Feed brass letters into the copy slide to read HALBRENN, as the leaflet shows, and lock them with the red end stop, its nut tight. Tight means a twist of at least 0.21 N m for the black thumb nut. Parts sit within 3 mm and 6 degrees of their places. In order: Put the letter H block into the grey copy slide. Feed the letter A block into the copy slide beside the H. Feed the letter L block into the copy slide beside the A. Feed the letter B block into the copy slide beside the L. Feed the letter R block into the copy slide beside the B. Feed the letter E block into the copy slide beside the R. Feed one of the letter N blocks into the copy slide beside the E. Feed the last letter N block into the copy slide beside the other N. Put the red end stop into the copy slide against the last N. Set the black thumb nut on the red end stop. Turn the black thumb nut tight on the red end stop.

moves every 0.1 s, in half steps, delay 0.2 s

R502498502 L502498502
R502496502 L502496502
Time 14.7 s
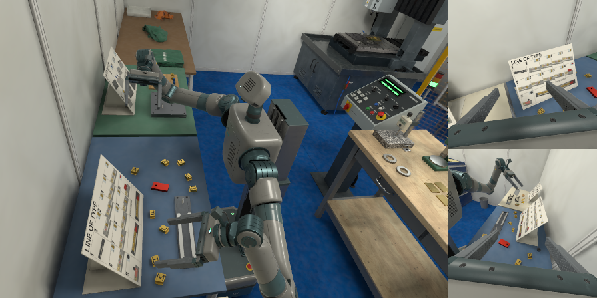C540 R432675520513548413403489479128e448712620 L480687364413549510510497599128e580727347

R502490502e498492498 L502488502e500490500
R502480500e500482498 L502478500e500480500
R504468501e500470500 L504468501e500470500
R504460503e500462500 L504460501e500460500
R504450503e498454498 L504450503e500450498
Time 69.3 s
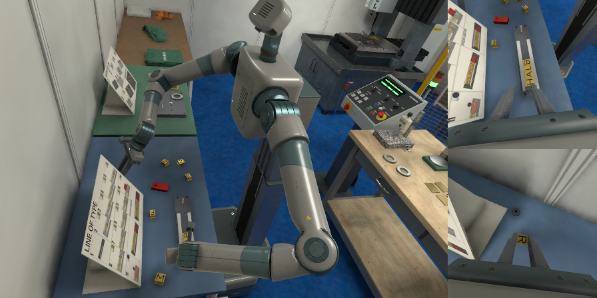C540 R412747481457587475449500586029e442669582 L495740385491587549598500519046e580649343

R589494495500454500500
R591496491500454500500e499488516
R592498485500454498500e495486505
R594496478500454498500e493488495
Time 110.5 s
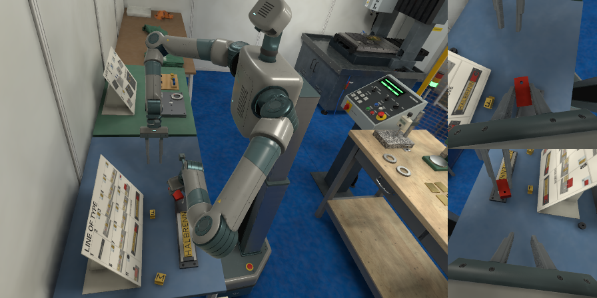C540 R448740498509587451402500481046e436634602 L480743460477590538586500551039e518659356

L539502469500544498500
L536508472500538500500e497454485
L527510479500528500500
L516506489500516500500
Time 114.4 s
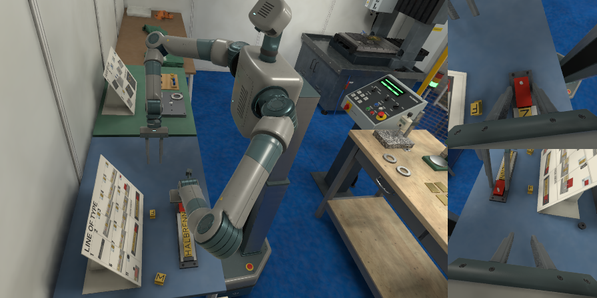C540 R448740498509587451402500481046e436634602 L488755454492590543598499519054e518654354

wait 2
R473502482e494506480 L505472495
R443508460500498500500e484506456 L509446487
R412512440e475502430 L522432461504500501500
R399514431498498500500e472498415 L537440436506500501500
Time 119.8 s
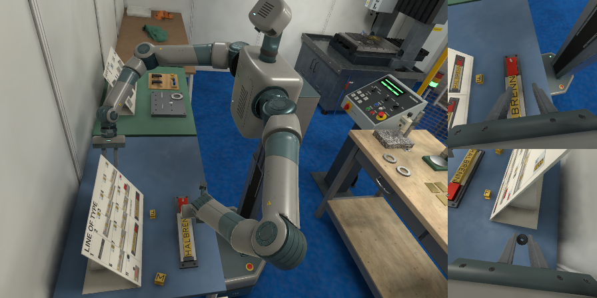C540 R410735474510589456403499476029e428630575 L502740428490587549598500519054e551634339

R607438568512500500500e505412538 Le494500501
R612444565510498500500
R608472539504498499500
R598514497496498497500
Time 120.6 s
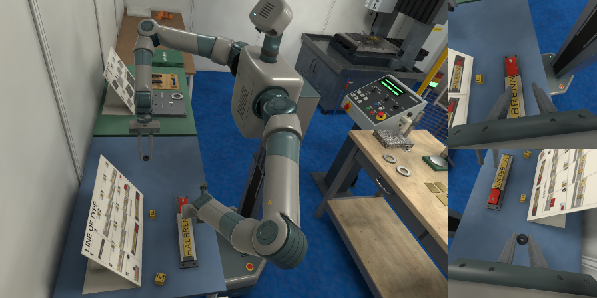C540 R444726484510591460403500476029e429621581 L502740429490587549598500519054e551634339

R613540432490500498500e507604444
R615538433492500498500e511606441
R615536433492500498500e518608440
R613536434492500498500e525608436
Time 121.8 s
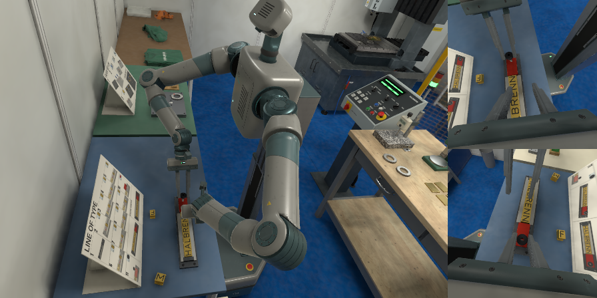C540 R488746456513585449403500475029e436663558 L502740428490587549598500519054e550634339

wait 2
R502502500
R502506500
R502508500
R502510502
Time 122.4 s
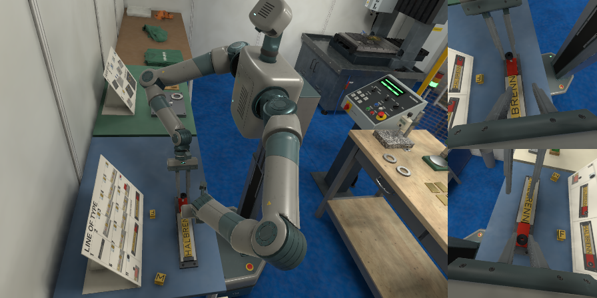C540 R488746456513585450403500475029e436663558 L502740428490587549598500519054e550634339

R502510502
R500512502
R500512502
R502512502
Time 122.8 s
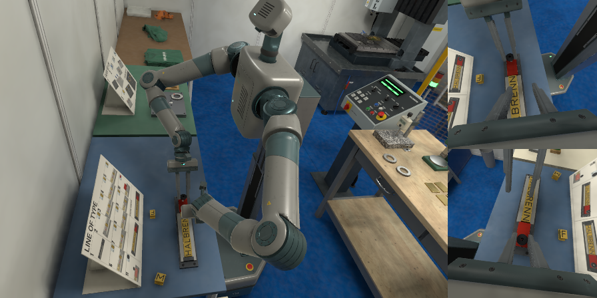C540 R488748456513585450403500475029e437664558 L502740428490587549598500519054e550634339

R502508502
R502506502
hold
hold
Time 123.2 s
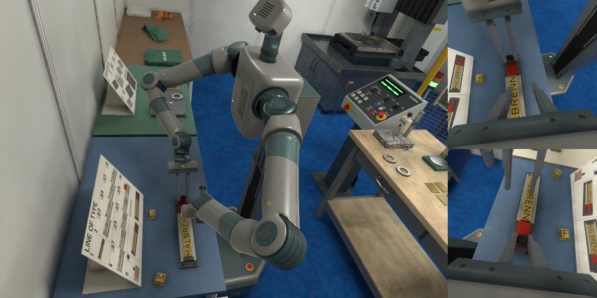C540 R488750456513585449403500475029e438666559 L501740428490587549598500519054e550634339

R502498502
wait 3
R502498502500500500513
hold
hold
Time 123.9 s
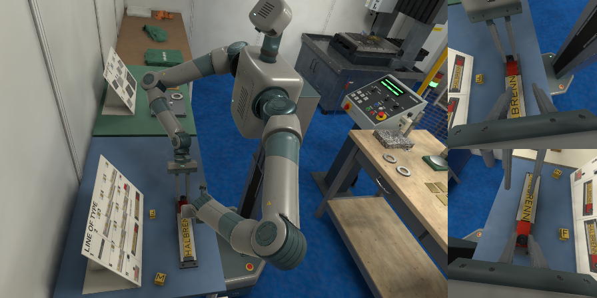C540 R488750456513585449403500475029e438666559 L502740428490587549598500519054e550634339

hold
hold
R502500502507500503500
R501504504517500505500
R502504502529500508500
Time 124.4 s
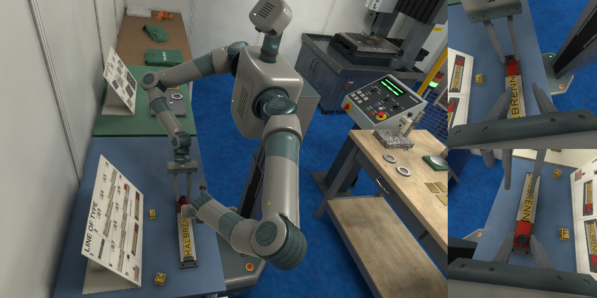C540 R488750456513586450403500475042e437665558 L502740428490587549598500519054e550634339

R502504502535502509500
R502502502539500510500e497454391
R501502506540500512500
R500502508542500512500
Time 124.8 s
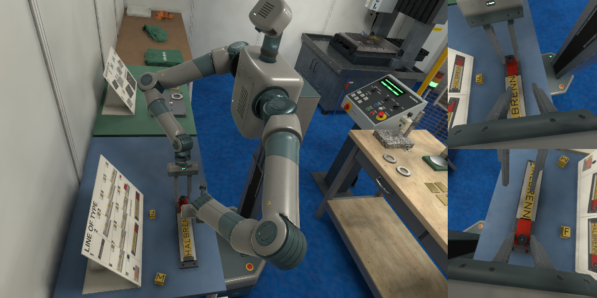C540 R488752456508594467403500476042e436660544 L502740428490587549598500519054e550634339

R500502508541500510500
R501500506537500509500
R501500506531500508500
R501500504521500506500
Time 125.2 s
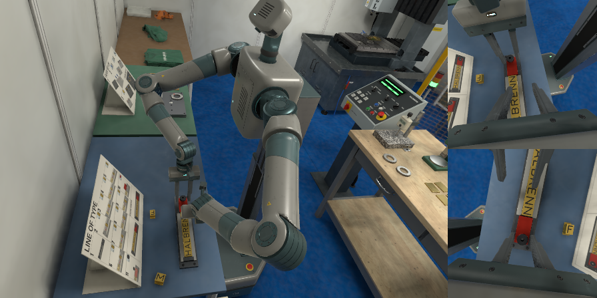C540 R487752457502600491403500476042e439654526 L502740428490587549598500519054e550634339

R501498504
hold
hold
hold
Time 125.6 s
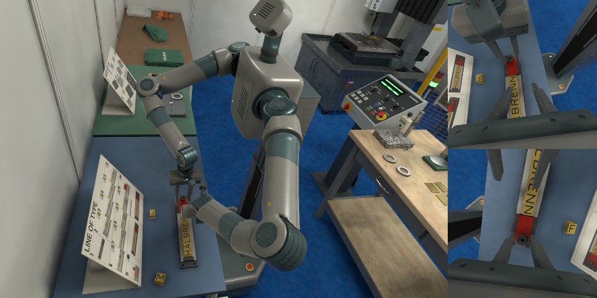C540 R487752457499600500403500476042e441652520 L502740428490587549598500519054e550634339

hold
hold
R500500500
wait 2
R502500502
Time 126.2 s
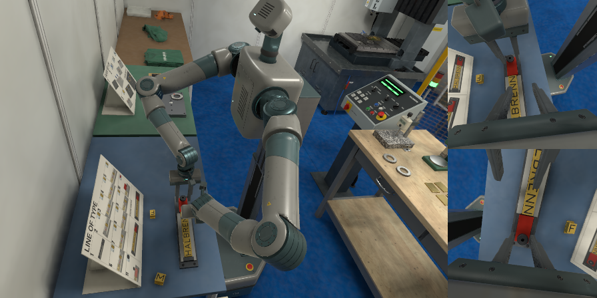C540 R487752457499600500403499476042e441652520 L502740428490587549598500519054e550634339

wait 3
R501498504
hold
hold
R501498504
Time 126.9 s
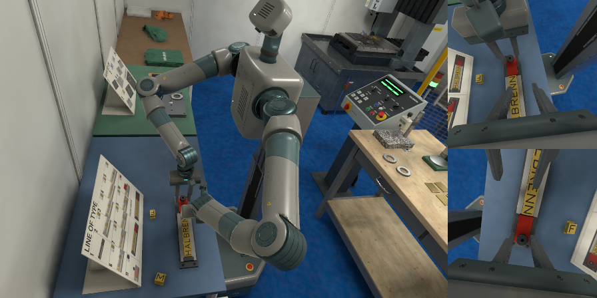C540 R487753457499600500403499476042e441653520 L502740428490587549598500519054e550634339

Re498492498
hold
hold
hold
R502498502500500500497
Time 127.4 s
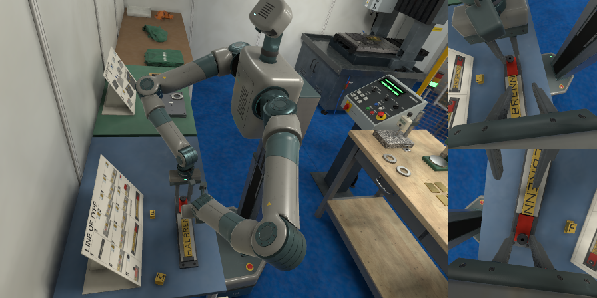C540 R487753457499600500403499476042e441652520 L501740428490587549598500519054e550634339

hold
R502498502500494500500
R502500502500458500500
R502500502500418500500
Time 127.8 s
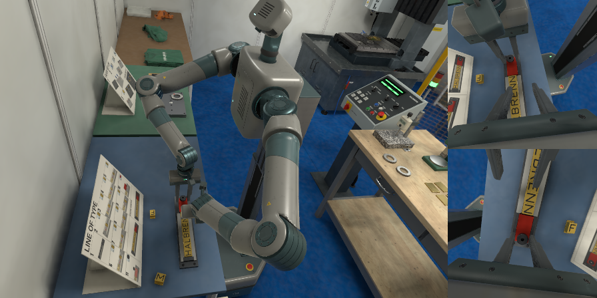C540 R487752457500600500403500475039e441651519 L502740428490587549598500519054e550634339

R502498500500388500500
R502496502500378500500e500448467
R502498502500376500500
R501498504500374500500
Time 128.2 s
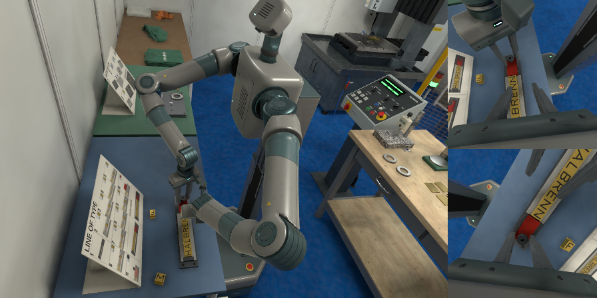C540 R487753457499600500432500427039e440645515 L502740428490587549598500519054e550634339

R502498502500376500500e503480484
R502498502502378500500
R502498502502380500500e500498498
R500498502500380500500e500496498
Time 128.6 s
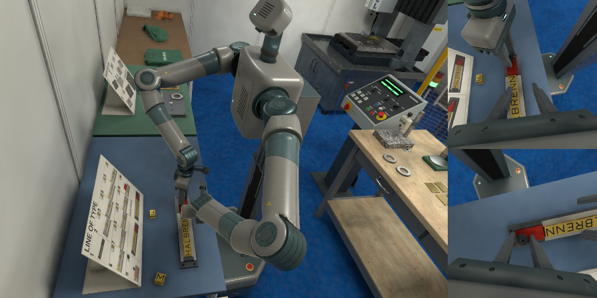C540 R488753457500600500500500400039e441639512 L502740428490587549598500519054e550634339

R502498502500382500500e498514510
R502498502500382500500
R502498502502382500500e500502500
R502498502500380500500e501494496
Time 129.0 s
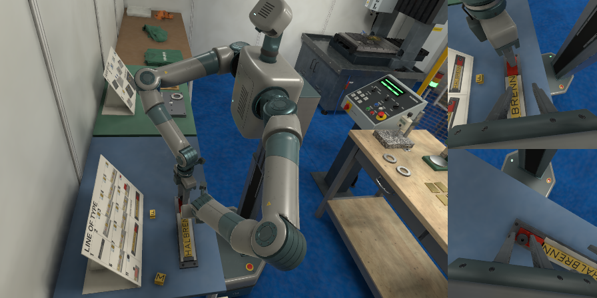C540 R487753457500600500566500425039e441640512 L501740428490587549598500519054e550634339

R502500502500406500500
R502500502500444502500
R502498502
hold
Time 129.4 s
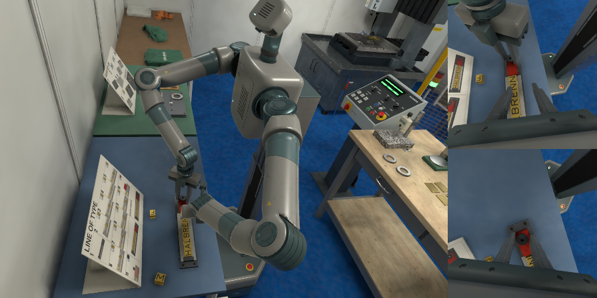C540 R487753457500600500597500474039e441638511 L502740428490587549598500519054e550634339

R502498502500500500500
hold
R502498502500500500476
hold
hold
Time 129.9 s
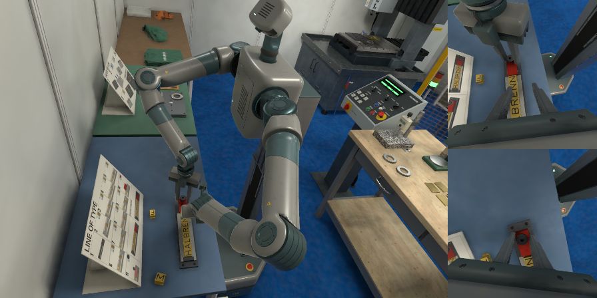C540 R487753457499600500597501476038e441638510 L502740428490587549598500519054e550634339

R502498502
hold
R502498502500528500500e495540527
R502498502500572500500e493566546
R502498502498610500500
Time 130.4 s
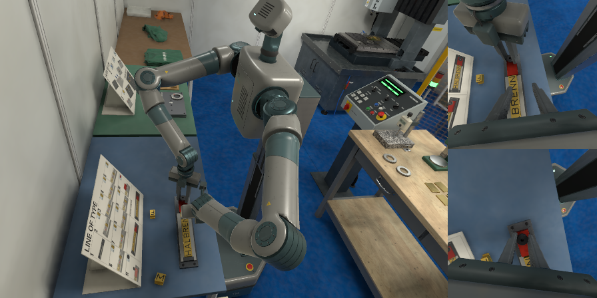C540 R487753457499600500596501473029e441639511 L502740428490587549598500519054e550634339

R502498502498628500500
R502498502498632500500
R502498502498634500500
R502498502498634500500
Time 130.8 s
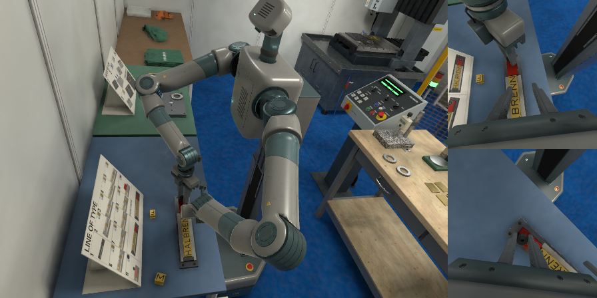C540 R487753457499600500556501417029e441651519 L501740428490587549598500519054e550634339

R502498502498634500500
R502498502498634500500
R502498502498634500500
R502498502498634502500
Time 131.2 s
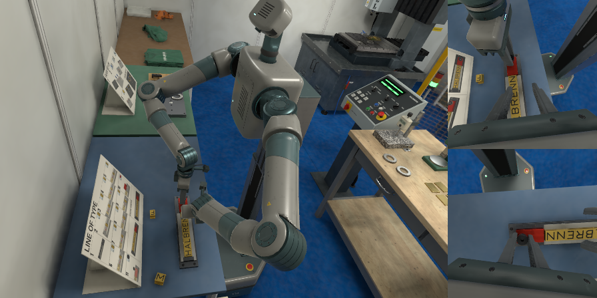C540 R487753457500600501479501402029e443662525 L502740428490587549598500519054e550634339

R502498502498634502500
R501498504498630502500
R501498504498628502500e522548525
R501498504498626500500
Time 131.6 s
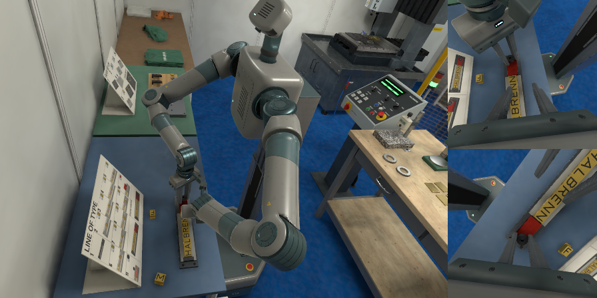C540 R487753457500600501415500448029e447673530 L502740428490587549598500519054e550634339

R501498504498628500500
R501498504500630500500
R501498504500632500500
R501498504500634500500
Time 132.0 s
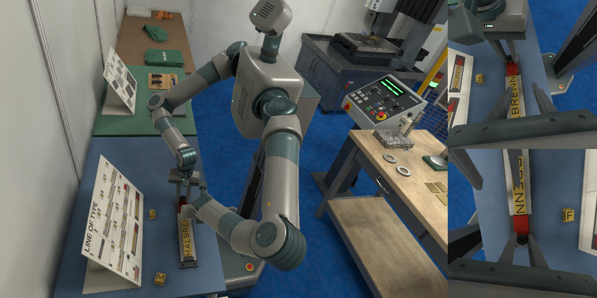C540 R487753457500600500402500522028e452682534 L502740428490587549598500519054e550634339

R503498505500634500500
R503498505500634500500
R504496503500634500500
R504496503500634500500
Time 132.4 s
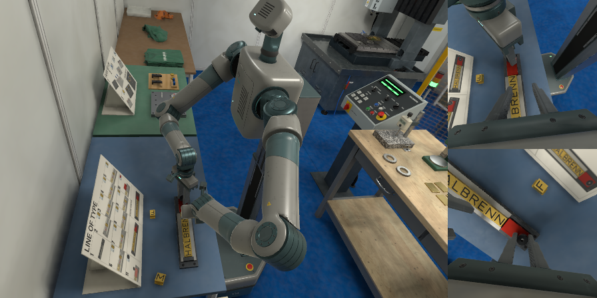C540 R487753457500600500449500586028e461693538 L502740428490587549598500519054e550634339

R504496503498632502500
R504496503498632502500
R504496503498634500500
R504496503498614500500
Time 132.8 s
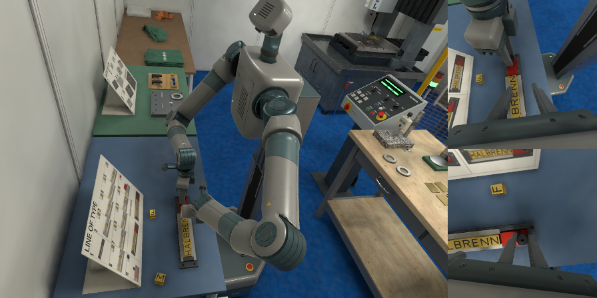C540 R487753457499600500526500596029e473704539 L501740428490587549598500519054e550634339

R504496503500572500500
hold
hold
hold
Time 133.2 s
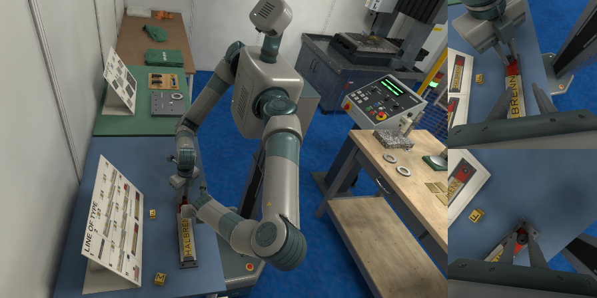C540 R487753457500600500571500571028e482710539 L502740428490587549598500519054e550634339

hold
R502498502500500500500
hold
hold
hold
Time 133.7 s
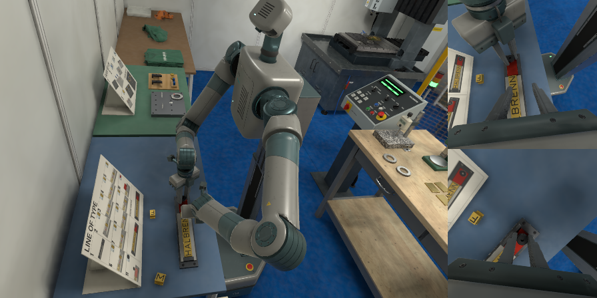C540 R487753457500600500572500570028e483710539 L502740428490587549598500519054e550634339

R502498502500498500511
hold
hold
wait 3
R502498500500484500500
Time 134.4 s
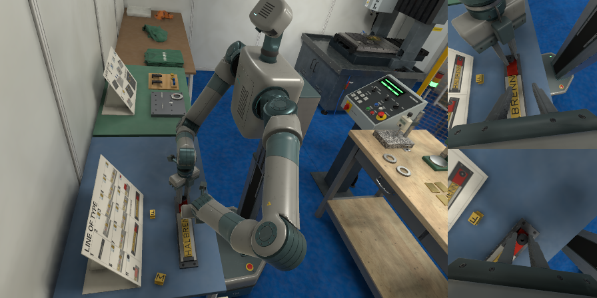C540 R487753458500600500572500570039e483710539 L502740428490587549598500519054e550634339

R502498498500446500500e439462500
R502498500500406500500
R502498502500380500500
R503498505500370500500
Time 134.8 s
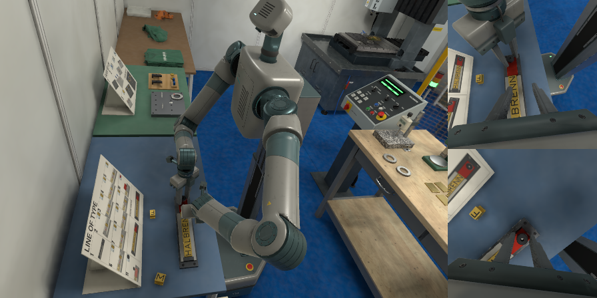C540 R487753457499600500551500586039e475705539 L502740428490587549598500519054e550634339

R503498505500366498500
R502498502500366498500
R502498502500366498500
R502498502500366498500
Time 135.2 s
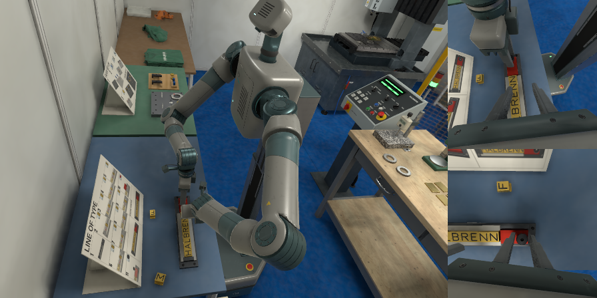C540 R487753457499600500474500597039e462694538 L501740428490587549598500519054e550634339

R502498502500366498500
R502498502500368500500
R502498502500372500500
R502498502500376500500e467448479
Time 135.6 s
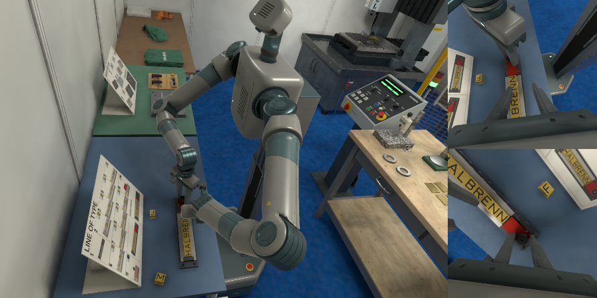C540 R487753457499600500412499548039e452683534 L501740428490587549598500519054e550634339

R502498502500374498500
R502498502502372498500
R502496502502368498500
R502496502500366500500
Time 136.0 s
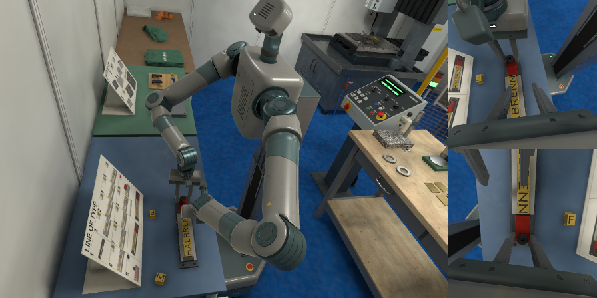C540 R487753457499600500403499474039e447673531 L502740428490587549598500519054e550634339

R502498502500366500500
R502498502500366500500
R502498502502368498500
R502498502502368498500
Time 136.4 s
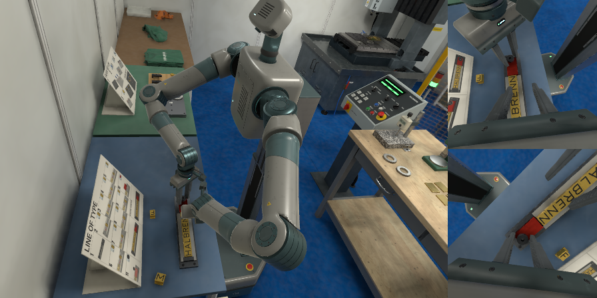C540 R487753457499600499452499412039e443662525 L501740428490587549598500519054e550634339

R502498502502366500500
R502498502500366500500
R501498504500366500500
R501498504500372500500
